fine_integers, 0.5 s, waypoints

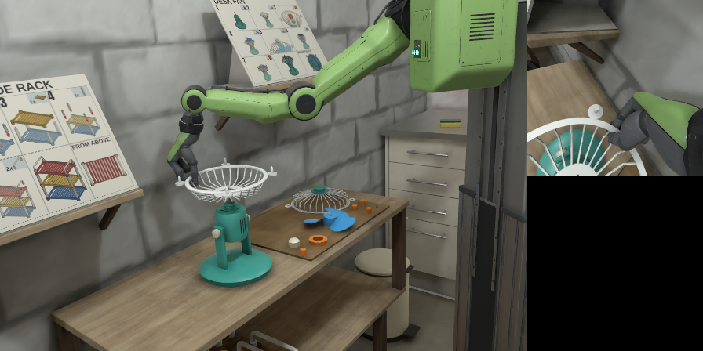R 662 -241 255, -33 17 -93, 83 -41 -37, 0, tips 15 42 124, 23 50 126, 7 49 124, -10 43 56. Base. Camera 677 1018 613, -16 -95 -27, -98 18 -7
66230,-24087,25529,-23793,-14820,2755,0,1548,4198,12352,2300,4989,12554,652,4881,12444,-1008,4280,5568,0,0,0

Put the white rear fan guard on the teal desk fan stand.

66243,-24055,21753,-23792,-14801,2720,44,1652,5505,11851,2087,4098,12173,556,4220,12058,-1005,4264,5586,-2,0,4
